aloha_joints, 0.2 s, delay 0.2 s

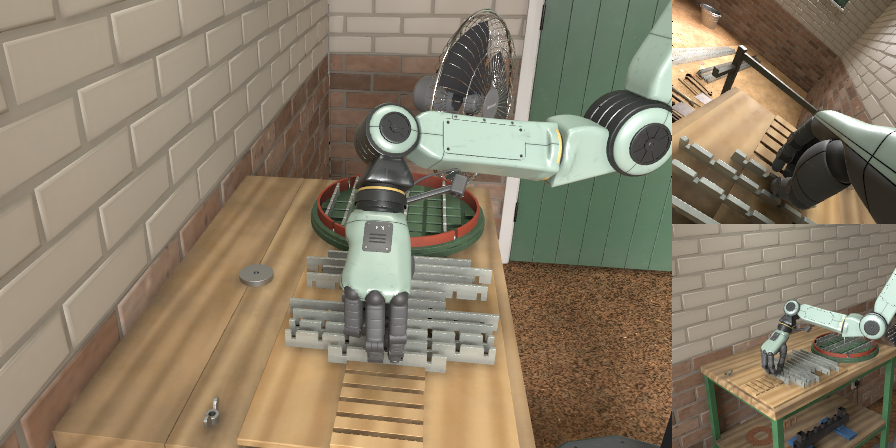R joints 0 19 80 35 -86 -69, 614 127 39, 0 0 -100, 32 95 0, 8, tips 19 43 149, 30 70 150, 8 70 150, -14 49 79. Torso joints 768. Base. Camera 776 733 514, -14 -88 -44, -99 16 -1
[-0.008, 0.336, 1.395, 0.608, -1.501, -1.212, 0.07, 0.019, 0.043, 0.149, 0.030, 0.070, 0.150, 0.008, 0.070, 0.150, -0.014, 0.049, 0.079, 0.768, 0.000, 0.000, 0.000]

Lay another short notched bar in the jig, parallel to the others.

[-0.007, 0.335, 1.374, 0.609, -1.484, -1.226, 0.07, 0.019, 0.043, 0.148, 0.030, 0.070, 0.150, 0.008, 0.070, 0.150, -0.014, 0.049, 0.079, 0.768, 0.000, 0.000, 0.000]
